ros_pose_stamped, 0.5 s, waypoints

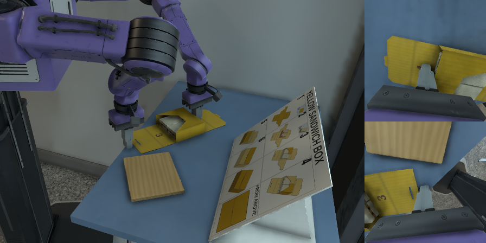R 280 -48 12, 0 0 -100, -87 -50 0, 0. L 517 84 14, 7 3 -100, -86 -50 -8, 0. Base. Camera 349 -844 592, 10 84 -53, 99 -9 5
right_pose: {position: {x: 0.2795, y: -0.0483, z: 0.0120}, orientation: {x: 0.865, y: -0.502, z: 0.000, w: 0.001}}
right_gripper: {position: 0.0000}
left_pose: {position: {x: 0.5171, y: 0.0844, z: 0.0139}, orientation: {x: -0.866, y: 0.499, z: -0.024, w: 0.032}}
left_gripper: {position: 0.0000}
base: {forward: 0.0000, left: 0.0000, turn_left: 0.000}

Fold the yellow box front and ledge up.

right_pose: {position: {x: 0.2890, y: -0.0410, z: 0.0139}, orientation: {x: 0.865, y: -0.502, z: 0.000, w: 0.001}}
left_pose: {position: {x: 0.5156, y: 0.0841, z: 0.0072}, orientation: {x: -0.866, y: 0.499, z: -0.022, w: 0.029}}
